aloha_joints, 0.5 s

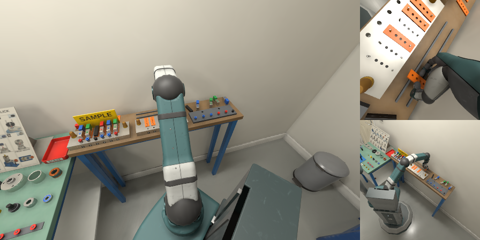R joints 42 38 76 62 -88, 467 -415 32, -37 -48 -80, 59 54 -60, 10, tips 18 29 107, 18 63 108, 6 45 63. Torso joints 544. Base. Head -53 44. Camera -10 107 600, 43 -57 -69, -80 -60 0
[0.738, 0.657, 1.320, 1.084, -1.542, 0.11, 0.018, 0.029, 0.107, 0.018, 0.063, 0.108, 0.006, 0.045, 0.063, 0.544, 0.000, 0.000, 0.000, -0.924, 0.768]

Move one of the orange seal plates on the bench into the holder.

[0.795, 0.739, 1.188, 1.216, -1.726, 0.00, 0.018, 0.035, 0.104, 0.020, 0.054, 0.104, 0.006, 0.045, 0.063, 0.544, 0.000, 0.000, 0.000, -0.923, 0.767]
